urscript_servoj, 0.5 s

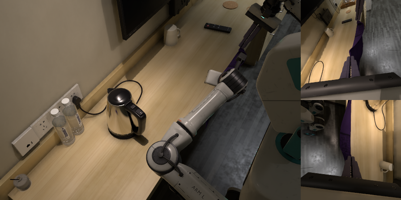R joints 84 97 -54 93 -75 101 -81, 372 -534 978, 33 19 -93, 94 -16 30, 3. L joints 93 -10 -72 97 -117 77 29, 370 -267 977, 35 -60 -72, -94 -28 -21, 4. Torso joints 228. Camera 151 481 1739, 39 -53 -75, -84 -54 -5
servoj([1.4651, 1.6920, -0.9382, 1.6283, -1.3142, 1.7637, -1.4077]) # right
rq_move(249) # right
servoj([1.6165, -0.1796, -1.2542, 1.6877, -2.0474, 1.3356, 0.5042]) # left
rq_move(248) # left
set_torso([0.228])

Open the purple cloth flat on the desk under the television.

servoj([1.4721, 1.6796, -0.9221, 1.6183, -1.3201, 1.7862, -1.4019]) # right
rq_move(244) # right
servoj([1.6289, -0.1825, -1.2445, 1.6805, -2.0362, 1.3419, 0.5026]) # left
rq_move(254) # left
set_torso([0.176])
